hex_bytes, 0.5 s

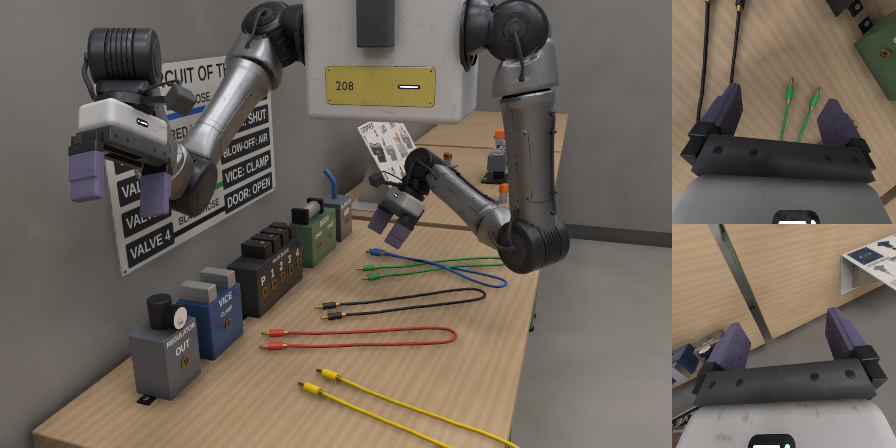R -251 192 683, 2 87 -49, -42 -43 -80, 94. L 100 465 1311, -54 83 -17, -30 0 95, 94. Base. Camera 585, -1 32 95, 100 2 0

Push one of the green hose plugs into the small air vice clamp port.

8008008008008008000006908E789A7F37FB8157D6800800800
